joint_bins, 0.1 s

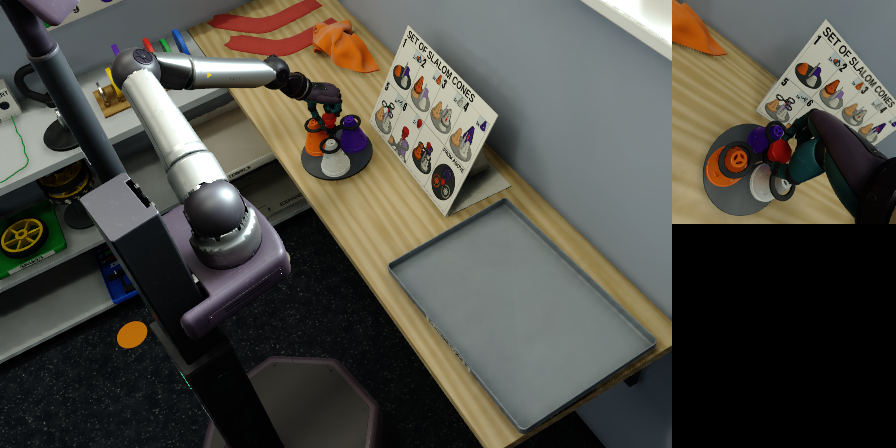R joints -82 67 -59 96 50 23 25, 516 305 143, 0 0 -100, 98 -21 0, 20, tips 15 23 125, 15 71 125, 6 45 62, -10 42 56, -22 42 52. Torso joints 783. Base. Camera -191 -992 1434, 29 58 -76, 79 -60 -16

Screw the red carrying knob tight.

128 128 128 128 128 128 128 70 126 127 128 130 128 128 128 128 129 128 128 129 128 128 128 128 128 128 128
